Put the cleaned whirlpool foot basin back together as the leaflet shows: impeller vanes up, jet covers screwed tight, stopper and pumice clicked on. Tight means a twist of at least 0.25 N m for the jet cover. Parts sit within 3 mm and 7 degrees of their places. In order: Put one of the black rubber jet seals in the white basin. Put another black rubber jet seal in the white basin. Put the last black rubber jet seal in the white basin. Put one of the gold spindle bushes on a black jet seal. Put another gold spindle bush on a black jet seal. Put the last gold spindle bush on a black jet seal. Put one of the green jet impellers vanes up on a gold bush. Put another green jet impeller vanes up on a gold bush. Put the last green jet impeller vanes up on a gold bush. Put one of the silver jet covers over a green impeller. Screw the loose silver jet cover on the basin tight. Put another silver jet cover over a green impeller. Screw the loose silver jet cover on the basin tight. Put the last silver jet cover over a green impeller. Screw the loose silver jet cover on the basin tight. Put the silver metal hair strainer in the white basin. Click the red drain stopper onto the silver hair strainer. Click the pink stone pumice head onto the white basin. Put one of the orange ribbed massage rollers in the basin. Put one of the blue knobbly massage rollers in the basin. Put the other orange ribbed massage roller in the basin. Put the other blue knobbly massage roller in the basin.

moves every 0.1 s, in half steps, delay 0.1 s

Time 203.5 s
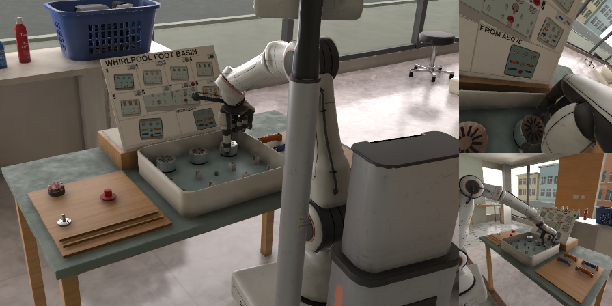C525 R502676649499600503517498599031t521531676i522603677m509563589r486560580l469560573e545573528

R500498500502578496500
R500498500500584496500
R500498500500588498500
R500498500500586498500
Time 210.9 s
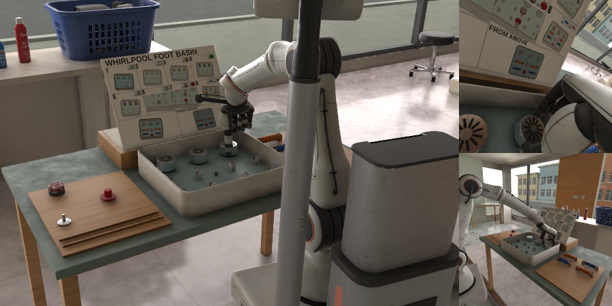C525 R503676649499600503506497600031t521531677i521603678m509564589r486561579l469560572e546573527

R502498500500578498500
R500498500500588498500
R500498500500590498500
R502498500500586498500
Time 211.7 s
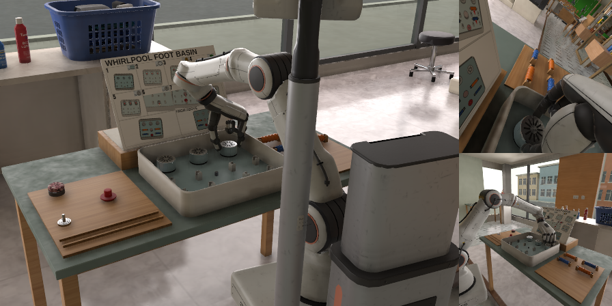C525 R502676650502600502597497524032t518530676i522602678m509564589r486561579l469560572e524593553

R504498498498564500500t508519497i501485497
R504498496496540500500t511518497i500486497
R502498498t514518497i500487497
Rt515517497
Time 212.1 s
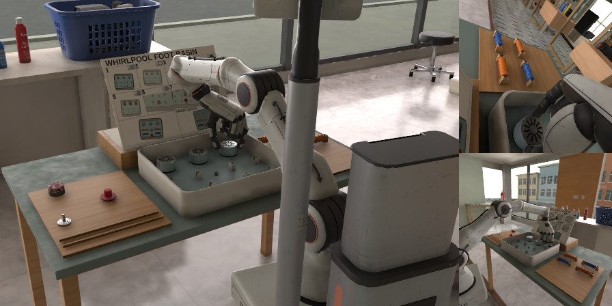C525 R502676649504600501599496487031t513530676i522602678m509564589r486561579l469560572e520603561

Rt515516498i500488498
Rt511511499i500491499
R504496500t502503500i500497500
Rt499499500i501500500
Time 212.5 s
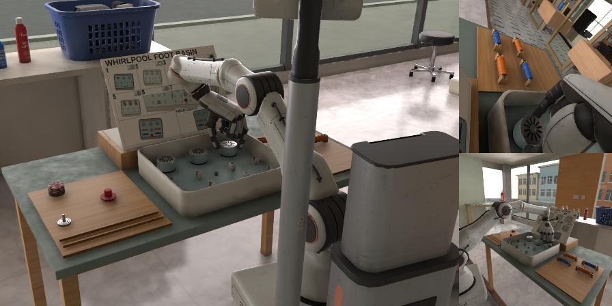C525 R502676649504600500599496488033t514530676i522602678m509564589r486561579l469560572e520603561

R502494500i500501500
R500490498500502502500t501499500i500502500
R495474492500498502500t501499500i500502500
R487460481500494500500t503494500i500506500m500499503r500499502l500499502
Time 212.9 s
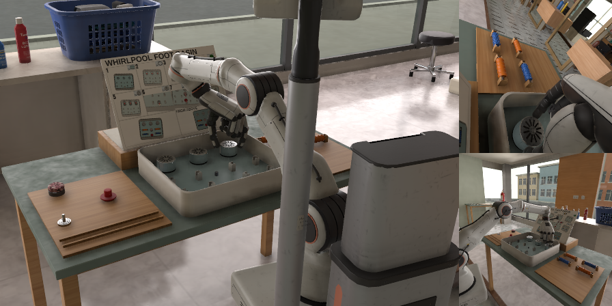C525 R502674650504600500599496487036t513528676i522605678m509564589r486561579l469560572e521603561

R463454460500486500500t505495500m500499508r500499505l501498505
R442460442498482500500t506497500i499502499m500499508r500498505l502496506
R431468429498478500500t505500500m500500509r500498509l500499505
R429478425500476500500i499500500m500499508l500500505
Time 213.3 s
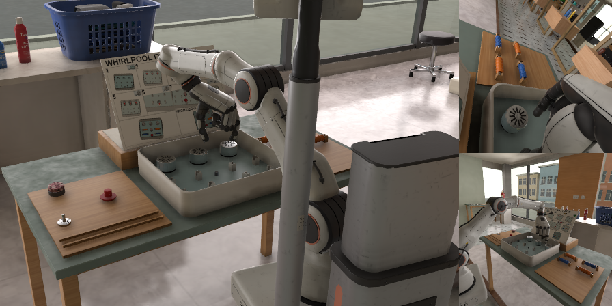C525 R492665640503600500600497498042t519523676i522609678m509563597r486559585l470556577e519597554

R429484425500476500500r500499506l500500504
R427488425498476500500t501501500m499500503
R429492427498474500500r500500502l501500502
R427494425500472502500m500500501l501500502
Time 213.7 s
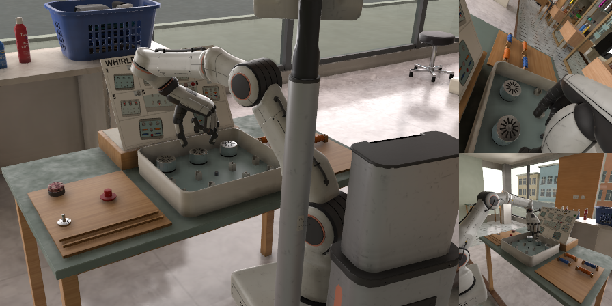C525 R476662624504600501598496517041t521523676i521610678m509562605r486557592l469556582e516590543

R427494427500472502500r500500501
R429494427498472500500l500499501
R429498427498472500500l500499501
R431498429498470502500t500504500i500496500
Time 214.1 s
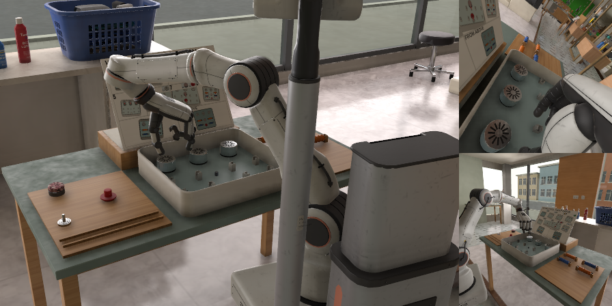C525 R457662606504600502591495541041t521524676i521610678m509562605r486557594l470556584e513586530

R429498429498470502500t500509500i500491500
R427498429500472502500t500512500i500488500
R427498427500472502500t500511500i500487500
R429498425498470502500t500510500i500487500
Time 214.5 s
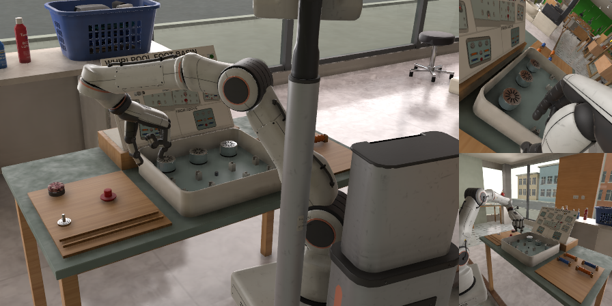C525 R441662589504600503580495560023t521536676i521597678m509562605r486557594l470555585e509586523

R431498427498470502500t500509500i500494500
R431498427498470502500t500502500i500495500
R431498429500472502500t500503500
R429498429500472504500t501501500i501495499
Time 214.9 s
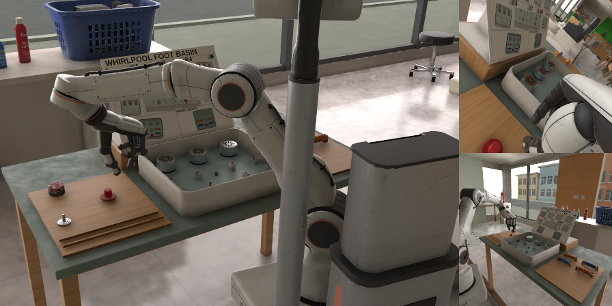C525 R427662575503600503566495575012t521542676i521590678m509562605r486557594l470555585e506587517

R429500429498474502500t501507499i501491498m500500497r500500497l501501497
R431500429498474502500t500501500i500499500m499500500r499500500l501500500
R429504427498474502500i499504501m500500501r500500501l500500501
R429510429498476502500i499505501m500500502r500500502
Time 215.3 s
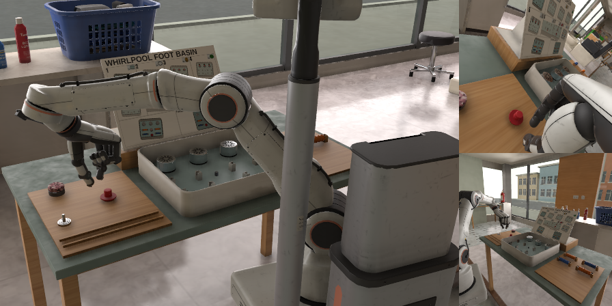C525 R409662557503600504547496588007t522545676i522586678m509562605r486557593l470555584e498592510

R431524435498478504500
R440536442500480504500
R461544461500484502500
R481546481498490502500
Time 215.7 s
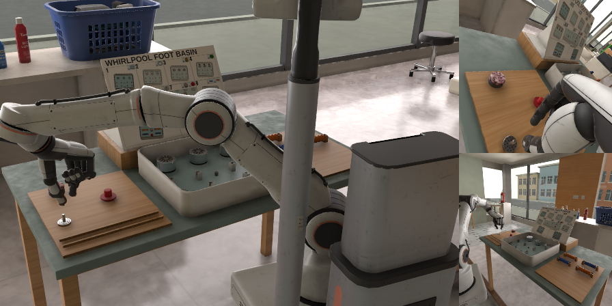C525 R396669545502600504535495594009t521544676i522587678m509562606r486557594l470556585e492597505

R494532496498496504500
R500518500
hold
hold
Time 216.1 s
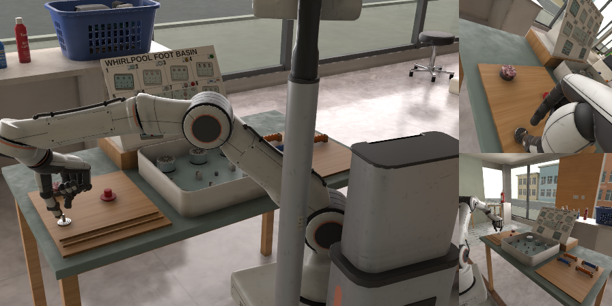C525 R395675544501600504532496595009t521544676i522587678m509562606r486557594l470556585e491599504

hold
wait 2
R502500502
hold
hold
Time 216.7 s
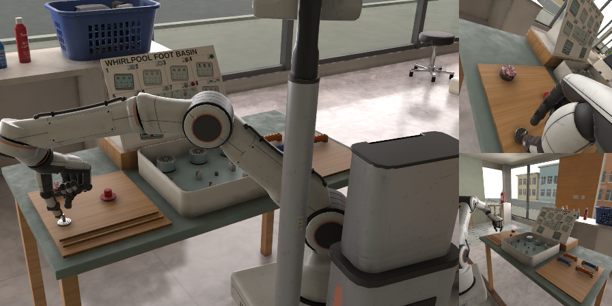C525 R395675544501600503532497595009t521544676i522587678m509562606r486557594l470556585e491598504

hold
R502510500
R502522500
R502524498
R502518498
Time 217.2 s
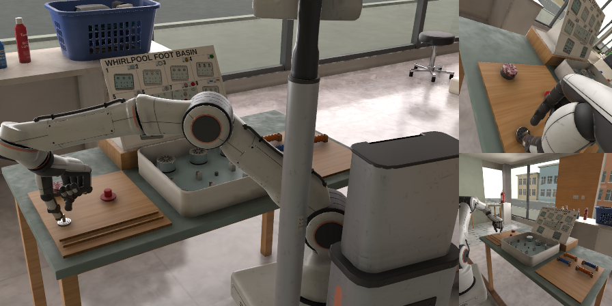C525 R395678544501600503532497595009t521544676i522587678m509562606r486557594l470556585e490599504

R502508500
Rt500503500i500497500
R502498500t500505500i501495500
R502500500t500505500i501494500
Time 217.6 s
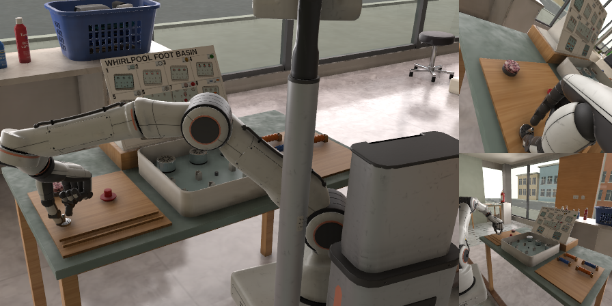C525 R395681544501600503532496595008t521545676i522587678m509562606r486557594l470556585e490599504

Rt500504500i501494500
Rt500504500i501495500
Rt500504500i501494500
Rt499504500i500494500
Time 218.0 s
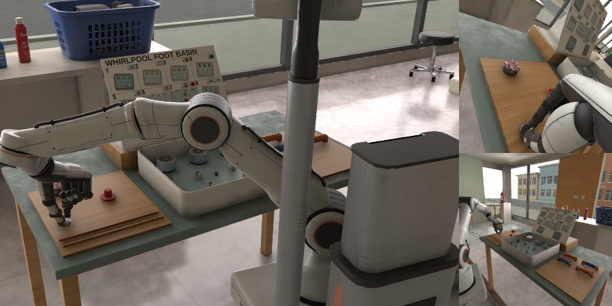C525 R394681544501600503532496595000t522551677i523579679m509562606r486557594l470556585e490599504

R502492500t500502499i500497498
R502486500t501507497i501492496m500500497r500500497l501500497
R502478500t502512496i502489495m500499495r500500496l501501496
R502474498t501512496r500500496
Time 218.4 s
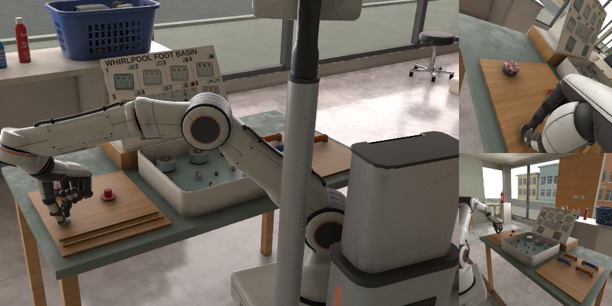C525 R395680544501600503532497595000t521552676i523577678m509562605r486557593l470556584e490599504

R502468498i502489496m500500495r500500496l501501496
R502468500m500500495r500500496
R502480500m500500496r500501496l501501497
R502494500m500500496r500501496l500501497
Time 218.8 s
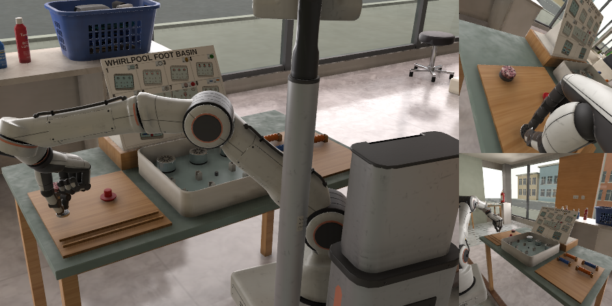C525 R394673544500600503532497595000t521553676i523577678m509561597r486557587l470557578e491598504

Rm500500496r500501496l500501497
Rm500500496r499501496l500501497
R506494502m500501496r499501497l500501497
R519474507
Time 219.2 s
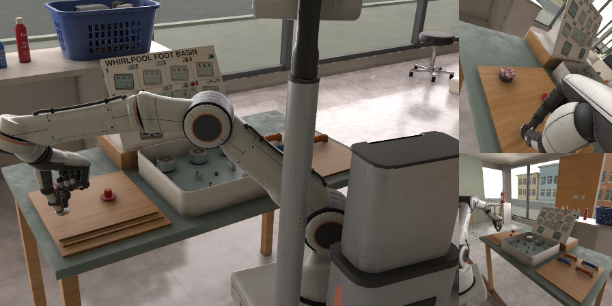C525 R394673544501600503532497595000t521553676i523577678m509562592r486558582l470559574e491598504

R535452514m500501497r500502498l500501498
R562446524500498500500
R584456532
R595468537
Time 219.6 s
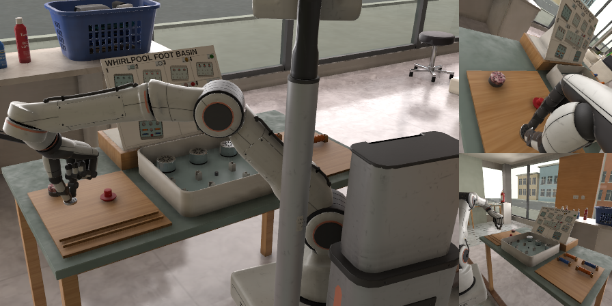C525 R402665547500600504531496595000t521553676i523577678m509563589r486560580l469560572e499590505

R597478539
R599484541
R599486541
R599490541
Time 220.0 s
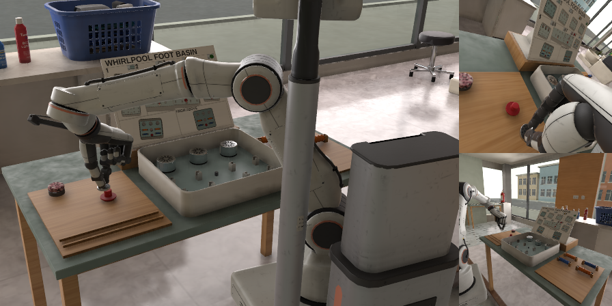C525 R425660557500600503531497595000t521553676i523577678m509563589r486560580l469560572e523576507

R599496541
R601498541
R601496541
R599496539
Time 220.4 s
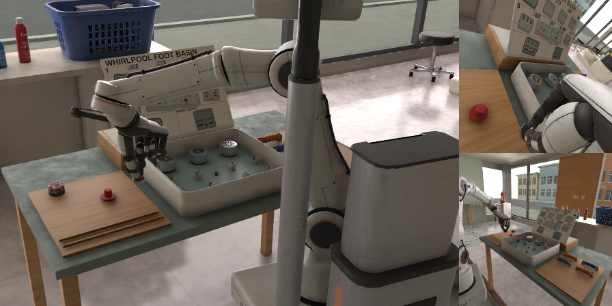C525 R444659565500600503531497595000t521553676i523577678m509563589r486560580l469560572e537571507

R597500539502500498500
R597502541
R599502541
R599504541500500498500
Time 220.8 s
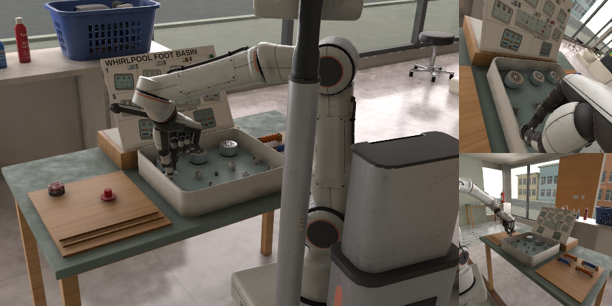C525 R468660575500600503530497595000t521553676i523577678m509563589r486560580l469560572e557568502

R597510541
R597514541
R597520541
R593530540
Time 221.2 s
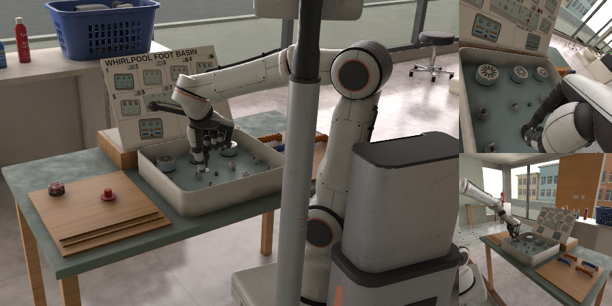C525 R490662584500600502530498595000t521553676i523577678m509563589r486560580l469560572e568569494

R585542536504500498500
R558548524
R529550512
R510536505
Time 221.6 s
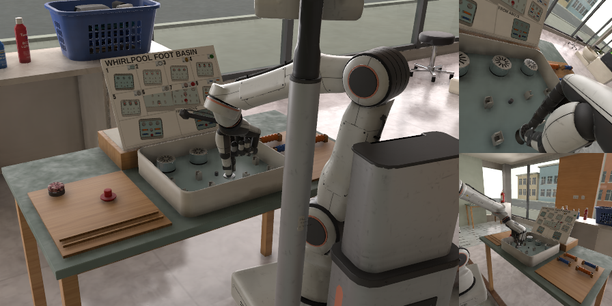C525 R504671590500600502529498596000t521553676i523577678m509563589r486560580l469560572e570570490

R504520504
R500508502
R500504500
R500502500
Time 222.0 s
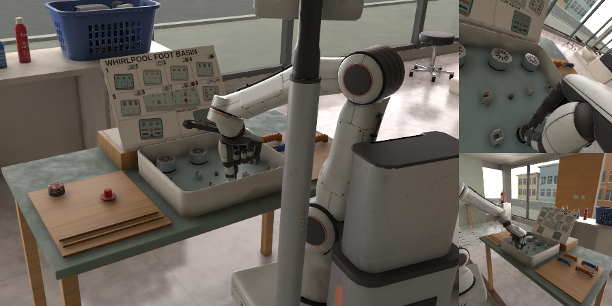C525 R505676591501600504529496595000t521553676i523577678m509563589r486560580l469560572e568570492

hold
hold
hold
R504502504484500505500
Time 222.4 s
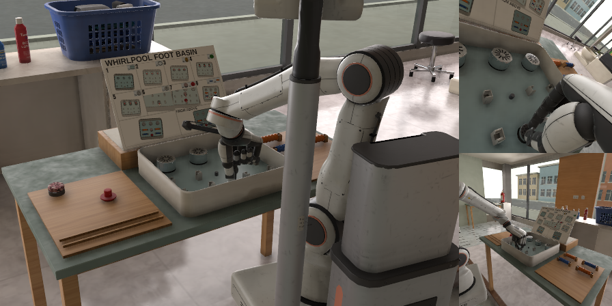C525 R505677591501600504530496595000t521553676i523577678m509563589r486560580l469560572e568570492

R505504508471500510500
R505502514465500511500
R505502516467500510500
R503502512480500507500
